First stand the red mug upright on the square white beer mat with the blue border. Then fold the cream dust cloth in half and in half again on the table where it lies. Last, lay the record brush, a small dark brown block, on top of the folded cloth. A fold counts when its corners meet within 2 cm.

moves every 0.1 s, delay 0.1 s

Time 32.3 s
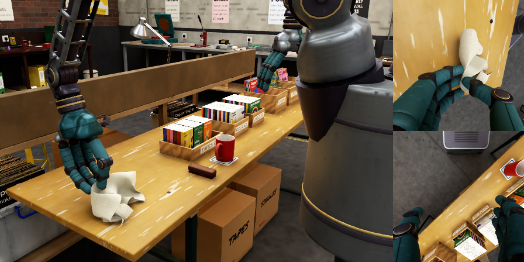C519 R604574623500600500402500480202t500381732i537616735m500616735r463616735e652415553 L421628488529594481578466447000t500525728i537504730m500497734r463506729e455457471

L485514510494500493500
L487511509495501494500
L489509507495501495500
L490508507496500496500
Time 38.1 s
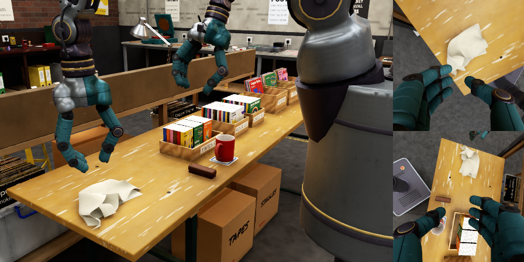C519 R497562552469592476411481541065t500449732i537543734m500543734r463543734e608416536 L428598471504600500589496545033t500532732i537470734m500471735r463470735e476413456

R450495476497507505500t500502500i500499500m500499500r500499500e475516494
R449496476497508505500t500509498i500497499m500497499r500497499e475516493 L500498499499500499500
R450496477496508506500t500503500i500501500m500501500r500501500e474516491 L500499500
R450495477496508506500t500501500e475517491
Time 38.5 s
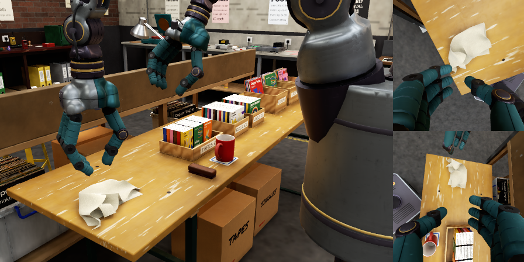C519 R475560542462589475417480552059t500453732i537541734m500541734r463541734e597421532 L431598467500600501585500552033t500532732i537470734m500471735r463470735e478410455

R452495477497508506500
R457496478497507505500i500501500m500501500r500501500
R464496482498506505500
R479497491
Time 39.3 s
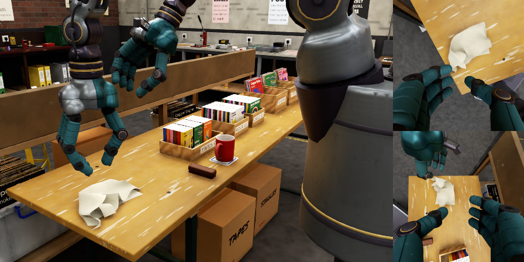C519 R448559530453584475426478564059t500455732i537543735m500543735r463543735e584429525 L431599467500600500585500552033t500532732i537470734m500471735r463470735e478411456

hold
L500499499
hold
hold
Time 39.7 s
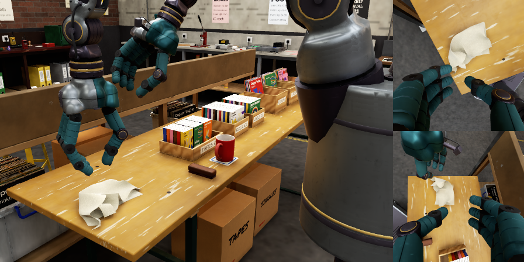C519 R448559530452584475427477564059t500455732i537543735m500543735r463543735e584429526 L430599467500600500585500552033t500532732i537470734m500471735r463470735e478411456

hold
hold
R502500499
R502503499e496509500 L501497499e500505500
R502505499e496512500 Le502506499
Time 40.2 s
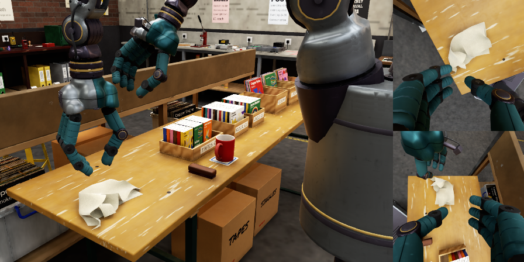C519 R449559530452584475427477564059t500455732i537543735m500543735r463543735e584429526 L430599467500600500585500552033t500532732i537470734m500471735r463470735e478411456

R502507499e497514500 Le503507499
R501507499e497515500 Le503507499
R501510499e496518500 L501498500e504508499
R501513499e496520500 Le505509498
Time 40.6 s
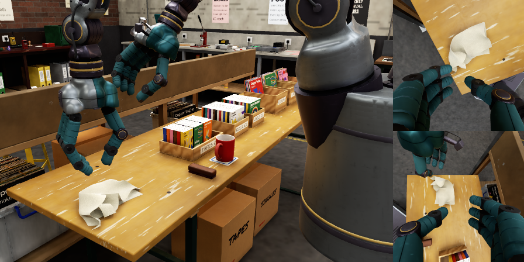C519 R449563530452584475427477564059t500455732i537543735m500543735r463543735e584432526 L430598467500600500585500552033t500532732i537470734m500471735r463470735e481412455

R502515499e496521500 Le507509498
R502516499e496522499 Le507510498
R502516499e497523499 Le508511497
R501518499e497525500 Le509512496
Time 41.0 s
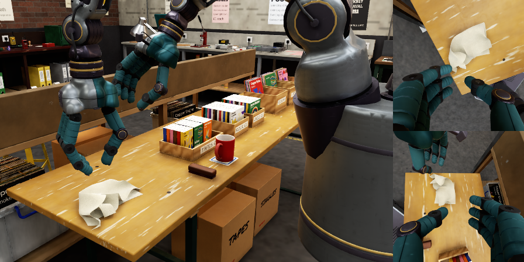C519 R449571530452584475427477564059t500455732i537543735m500543735r463543735e584439526 L430598468500600500585500552033t500532732i537470734m500471735r463470735e485414454

R501519499e496526500 L501498499e509513496
R501520499e496526500 Le509513496
R501520499e496526500 Le509513496
R502521499e496526500 Le509514496
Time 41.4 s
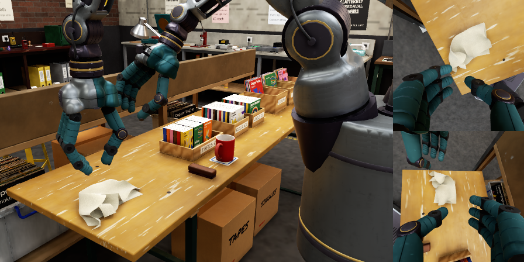C519 R449580530452584475427477564059t500455732i537543735m500543735r463543735e584448526 L430598468500600500585500552033t500532732i537470734m500471735r463470735e490417451

R502521499e496526500 L501498499e509514496
R502521499e496526500 Le508515496
R501521500e496526500 Le508515496
R501520500e496526500 Le508515496
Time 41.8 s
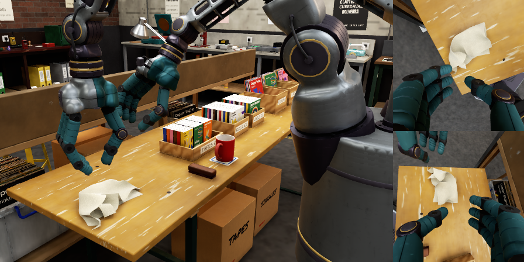C519 R449590530452584475427477564059t500455732i537543735m500543735r463543735e584458526 L430598467500600500585500552033t500532732i537470734m500471735r463470735e496422448

R501519499e497526500 Le508515496
R502518499e497525500 Le508516496
R502517499e498524499 Le508516496
R501515499e498523499 Le507517496
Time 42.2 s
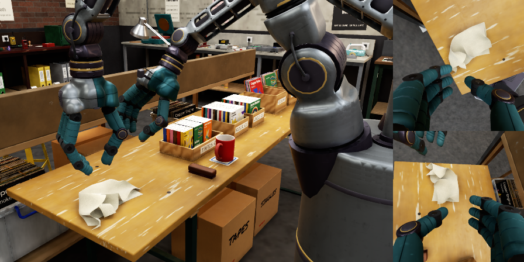C519 R449599530452584475427477564059t500455732i537543735m500543735r463543735e584467526 L430598467500600500585500552033t500532732i537470734m500471735r463470735e501427445

R501514499e497522499 Le506516496
R501513499e497520499 Le504514498
R501511499e497517499 L501499499e502512499
R501509499e496515500 Le500510500
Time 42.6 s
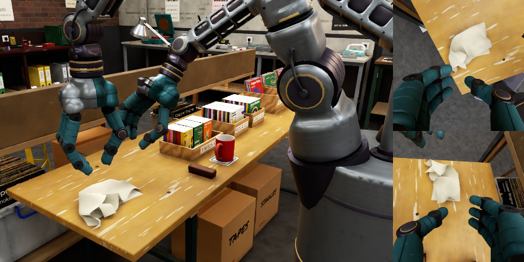C519 R449605530452584475427477564059t500455732i537543735m500543735r463543735e584475526 L430598468500600500585500552033t500532732i537470734m500471735r463470735e506432442

R501507499e497512500 Le499509501
R501504499e497510500
R502502500e497508499
Re497505499
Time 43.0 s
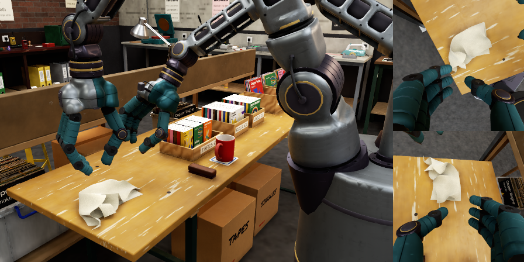C519 R449609530452584475427477564059t500455732i537543735m500543735r463543735e584478526 L430598467500600500585500552033t500532732i537470734m500471735r463470735e508435441

hold
R501499499
hold
R501499499
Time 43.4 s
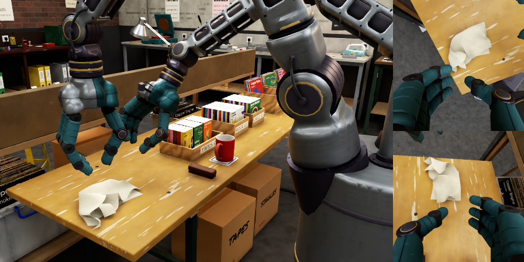C519 R449609530452584475427477564059t500455732i537543735m500543735r463543735e584479526 L430598467500600500585500552033t500532732i537470734m500471735r463470735e508435441

R501498499499501500500 Lt500502500i500498501m500497500r500498500
R501499495499507498500 L499498495504505500500t500508500i500493501m500492500r500493500
R500501491498513495500 L495497490510511500500t500511500i500490500m500489499r500490499
R499502486498517493500 L493497484513514500500m500491500
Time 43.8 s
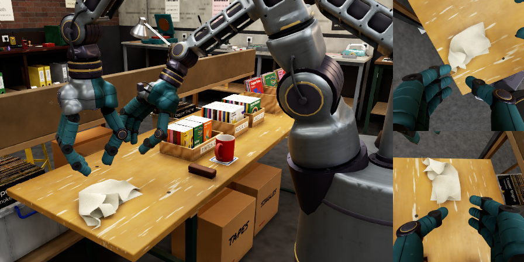C519 R449609529452584476431480569059t500455732i537543735m500543735r463543735e583478524 L430598467501600503588498548042t500537732i537466735m500466735r463466735e508435441

R499502487499518493500 L492497484513514500500i500495500m500495500r500495500
R499502488499518493500 L492497486513514499500
R500502488498518493500 L492497487513514499500
R499503488499517493500 L492497487513514500500
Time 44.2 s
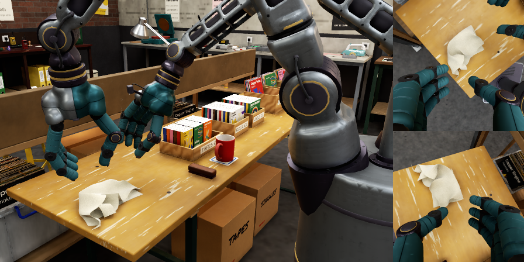C519 R448611525456588485450489586059t500455732i537543735m500543735r463543735e578473511 L426598462504598522596490526056t500543732i537460735m500459735r463460735e506436438

R499503488499517493500 L492498487513514500500
R499503488499517492500 L492498487513513500500
R499503489499517492500 L492498487513513500500
R498503488499517493500 L492499487512513500500
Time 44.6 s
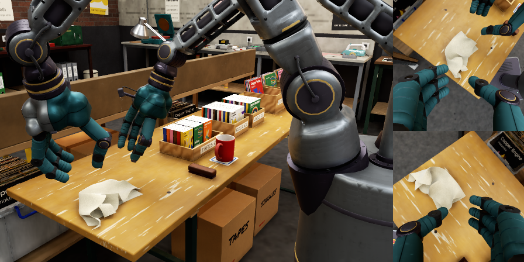C519 R448614521463593492473497596059t500455732i537543735m500543735r463543735e570473495 L423597458511592538599487504056t500544732i537459735m500459735r463459735e498442436

R499504489499517493500 L492498487512514500500
R499504489499517493500 L493499488512514499500
R499504489498517493500 L492499487513514499500
R498505489498517493500 L493499487513514499500
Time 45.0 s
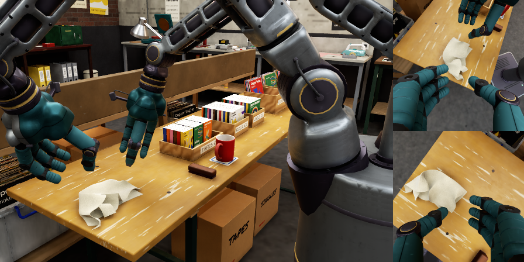C519 R447616517471596498499502600059t500455732i537543735m500543735r463543735e564477481 L419596453520584551597488480056t500544732i537459735m500459735r463459735e487451433

R498505490499517493500 L492499488513513500500
R498505490499517493500 L493499489513513499500
R499504490499517493500 L493499488513514499500
R499506490498517494500 L492500489513514499500
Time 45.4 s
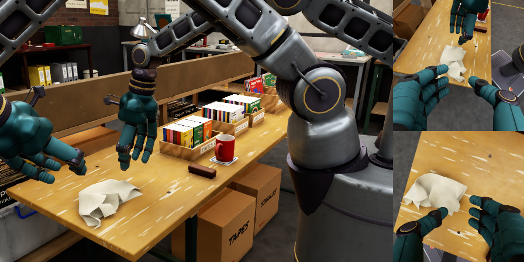C519 R446618513482598501525503597059t500455732i537543735m500543735r463543735e557485472 L416595448532573560591493459056t500544732i537459735m500459735r463459735e475464428

R498506490498517494500 L493500490512513499500
R499506491498517493500 L496500493508508499500
R499505491498517493500 L500499497504503500500
R499505491497516493500
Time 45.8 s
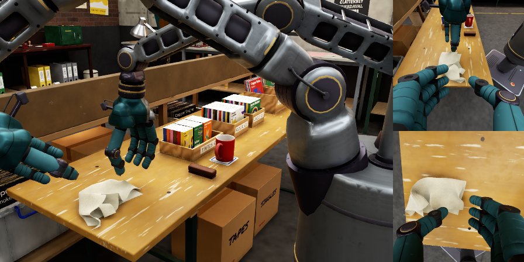C519 R446621509493600502550502587059t500455732i537543735m500543735r463543735e552496468 L412595445543565563583499444056t500544732i537459735m500459735r463459735e466478422

R499505492497516494500e489541515
R500504495498510497500e492528514
Re497513508
hold
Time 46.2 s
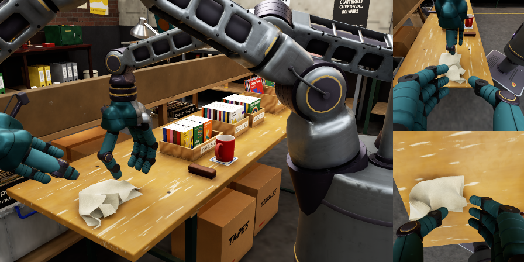C519 R445623506501600500566499575059t500455732i537543735m500543735r463543735e548508471 L413595445542564564583500445056t500544732i537459735m500459735r463459735e466478422

R502497499
R502498499500500500500
hold
hold
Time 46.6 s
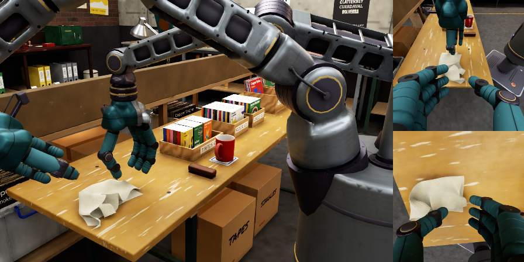C519 R445623506500600500565500576059t500455732i537543735m500543735r463543735e548508471 L413595445542564564583500445056t500544732i537459735m500459735r463459735e466479422

R501506500
R501515499e497515508
R501523499e498517511
R501523499500500501500e497516511
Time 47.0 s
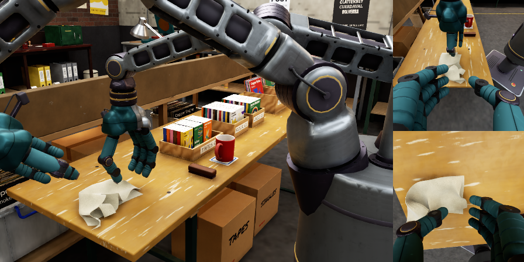C519 R445628506501600500565500576059t500455732i537543735m500543735r463543735e548510472 L413595445542564564583500445056t500544732i537459735m500459735r463459735e465478422

R502520499e498515509
R502514499
R501508499
R501506498
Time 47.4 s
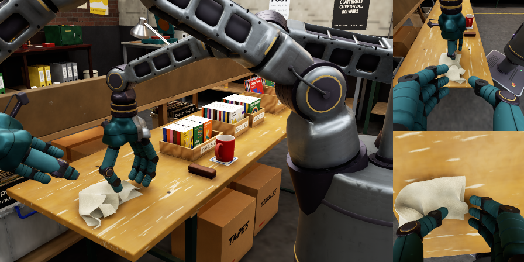C519 R445636506500600500565500576059t500455732i537543735m500543735r463543735e547514476 L413595445542564564583500445056t500544732i537459735m500459735r463459735e465478422

R501503499
hold
hold
R502498499
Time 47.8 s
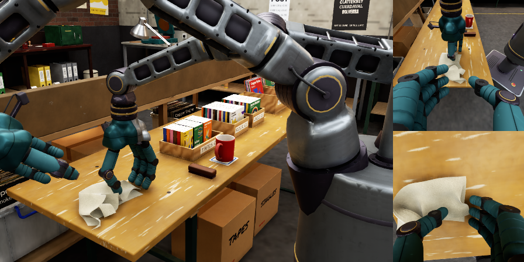C519 R445638506500600500565500576059t500455732i537543735m500543735r463543735e547515476 L413595445542564564583500445056t500544732i537459735m500459735r463459735e465478422

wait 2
Rt500504500i500495500m500495500r500495500
hold
Rt500504500i500495500m500495500r500495500
Rt500504500i500495500m500495500r500495500
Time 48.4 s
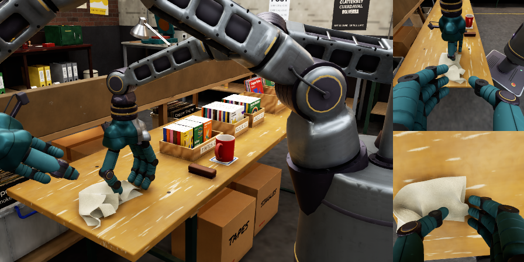C519 R445638506500600500565500576054t500457732i537539735m500539735r463539735e547515476 L413595445542564564583500445056t500544732i537459735m500459735r463459735e465478422

Rt500504500i500495500m500495500r500495500
Rt500504500i500495500m500495500r500495500
Rt500504501i500495500m500495500r500495500
Rt500504501i500495500m500495500r500495500
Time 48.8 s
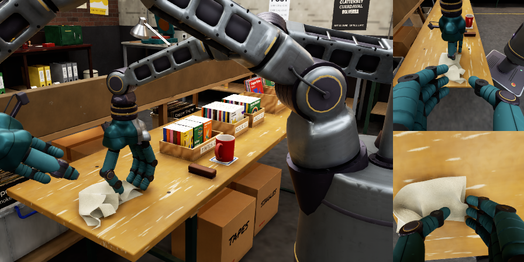C519 R445638506500600500565500576043t500462731i537534735m500534735r463534735e547515476 L413595445542564564583500445056t500544732i537459735m500459735r463459735e465478422

Rt500504500i500495500m500495500r500495500
Rt500506500i500495500m500495500r500495500
Rt500506500i500495500m500495500r500495500
Rt500505500i500495500m500495500r500495500
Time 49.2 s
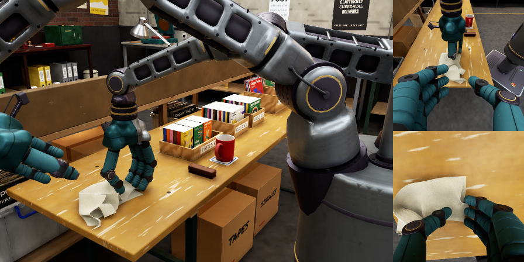C519 R445638506500600500565500576033t500467732i537528735m500528735r463528735e547515476 L413595445542564564583500445056t500544732i537459735m500459735r463459735e465478422

Rt500505500i500495500m500495500r500495500
Rt500505500i500495500m500495500r500495500
Rt500505500i500495500m500495500r500495500
Rt500505500i500495500m500495500r500495500
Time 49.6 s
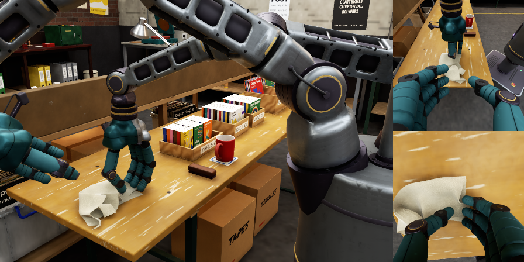C519 R445638506500600500565500576020t500473732i537522735m500522735r463522735e547515476 L413595445542564564583500445056t500544732i537459735m500459735r463459735e465478422

Rt500505500i500495500m500495500r500495500
Rt500505500i500495500m500495500r500495500
Rt500505500i500494500m500495500r500495500
Rt500505500i500494500m500494500r500495500
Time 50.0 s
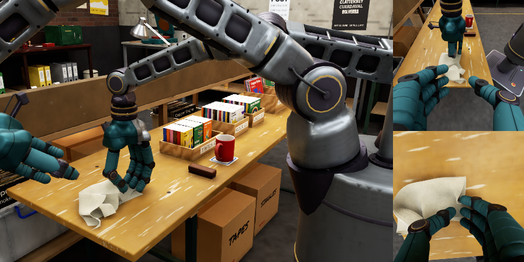C519 R445638506500600500565500576009t500479732i537516735m500516735r463516735e547515476 L413595445542564564583500445056t500544732i537459735m500459735r463459735e465478422

Rt500505500i500494500m500494500r500494500
Rt500505500i500494500m500494500r500494500
Rt500505500i500494500m500494500r500494500
Rt500506500
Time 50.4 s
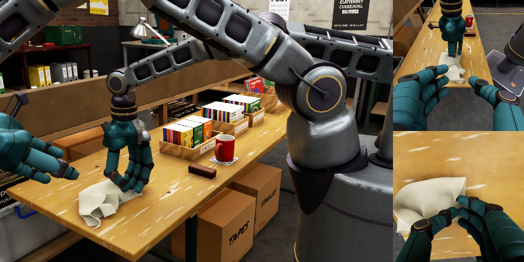C519 R445638506500600500565500576000t500484732i537509735m500510735r463509735e547515476 L413595445542564564583500445056t500544732i537459735m500459735r463459735e465478422

Rt500507499
Rt500508498
Rt500506497i500498499m500493497r500498499
Rt500510495i500496498m500491496r500496498
Rt500513494i500494497m500489495r500494497
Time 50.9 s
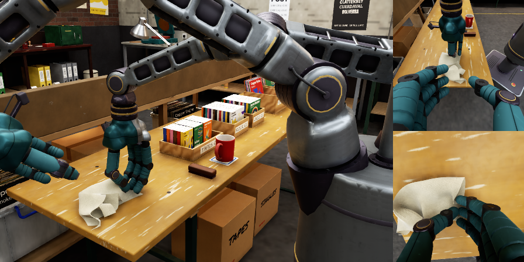C519 R445638506500600500565500576000t500486733i537505735m500510737r463505735e547515476 L413595445542564564583500445056t500544732i537459735m500459735r463459735e465478422

hold
hold
hold
hold
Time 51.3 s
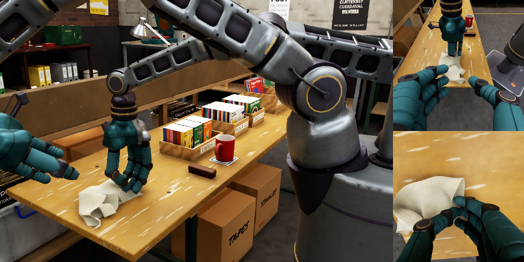C519 R445638506500600500565500576000t500488732i537500733m500510736r463499732e547515476 L413595445542564564583500445056t500544732i537459735m500459735r463459735e465478422

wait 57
R502490500498499502500t500511495i500500499m500489496r500501500
R502481501495499504500t500501497i500509501m500498497r500510502
R500476506491498507500t500487499i500524503m500514500r500524503
R499480510488496509500t500479499i500532502m500524500r500529501
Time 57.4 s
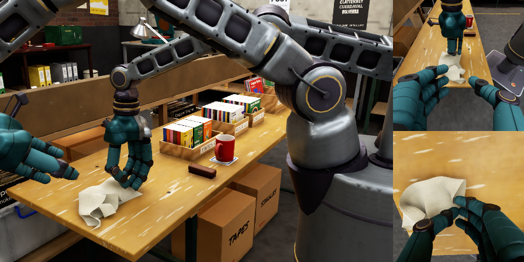C519 R444634506496600495564506576000t500487732i537505733m500511736r463505733e548510477 L413595445543564564583500445056t500544732i537459735m500459735r463459735e465478422

R496487514486495510500t500475500i500522500m500517498r500521500
R494491517485496510500t500480501i500518500m500517499r500519501
R492496518485496511500r500512501
R493500517486496511500
